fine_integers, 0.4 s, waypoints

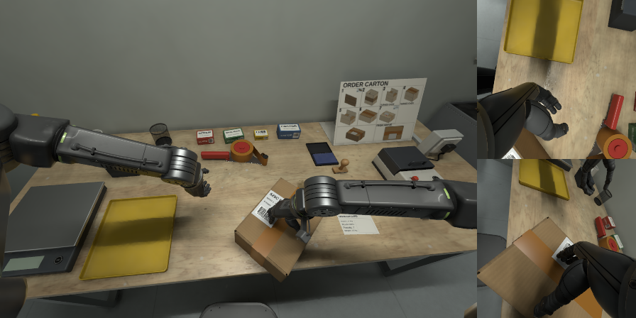R 341 -137 1017, -20 -26 -95, 58 75 -32, 81, tips 13 -11 103, 17 88 105, 3 90 105, -10 90 102, -24 88 86. L 486 110 1068, 75 -37 -54, 40 -40 83, 25, tips 12 -20 104, 17 -58 105, 4 -59 105, -11 -59 102, -23 -61 92. Base. Head 0 49. Camera 132 0 1557, 66 0 -75, 0 -100 0
34125,-13691,101687,-9753,-28385,4756,8060,1294,-1077,10287,1732,8794,10461,309,8991,10544,-1030,8974,10223,-2376,8767,8588,48560,10958,106766,20043,10053,7363,2544,1218,-2043,10414,1745,-5833,10508,361,-5862,10539,-1081,-5940,10205,-2342,-6053,9216,0,0,0,-1,8487

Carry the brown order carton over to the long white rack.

30177,-26435,106157,-9732,-28372,4792,8060,1317,-998,10337,1736,8953,10449,299,8982,10560,-1026,8987,10220,-2324,8819,8527,48529,10917,106803,20041,10052,7364,2578,1222,-2012,10384,1744,-5814,10504,358,-5857,10542,-1083,-5935,10208,-2258,-6136,9186,2,9,1,-16,8487
